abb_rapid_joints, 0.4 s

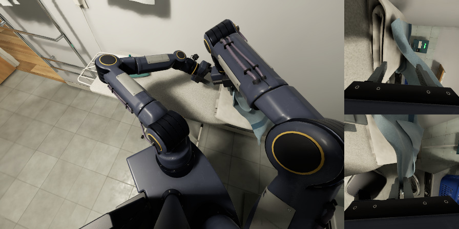R joints -61 65 19 52 -49 101 32, 355 228 1145, 36 -36 -86, 61 -61 51, 7. L joints 107 66 83 108 -14 42 1, 421 373 1016, 67 -66 -35, 24 -25 94, 70. Torso joints 588. Camera 1 59 1583, 20 39 -90, 89 -46 0
T_ROB_R: MoveAbsJ [-60.8,65.1,18.7,52.1,-48.9,101.4,31.7], vmax, fine, tool0;
T_ROB_R: g_MoveTo 7.4;
T_ROB_L: MoveAbsJ [107.4,66.0,82.8,108.0,-14.4,41.6,1.2], vmax, fine, tool0;
T_ROB_L: g_MoveTo 70.3;
Set_torso [587.7];

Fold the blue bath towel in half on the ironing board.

T_ROB_R: MoveAbsJ [-60.8,65.1,18.9,52.1,-48.8,101.3,31.8], vmax, fine, tool0;
T_ROB_R: g_MoveTo 6.0;
